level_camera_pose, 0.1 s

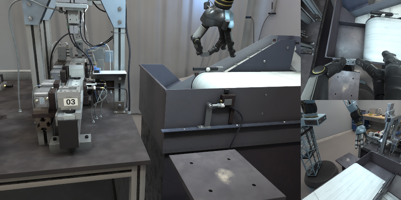R 220 104 953, -13 90 42, 96 0 29, 25, tips 0 -25 176, 30 98 175, 0 23 178, -30 107 171. Camera 484, 1 32 95, 100 -4 0
R555526488487590542596500529025t500500500i500500500m500500500r500500500

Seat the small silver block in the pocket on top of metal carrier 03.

R550525482482590540591500541011t500506498m500489497r500501500
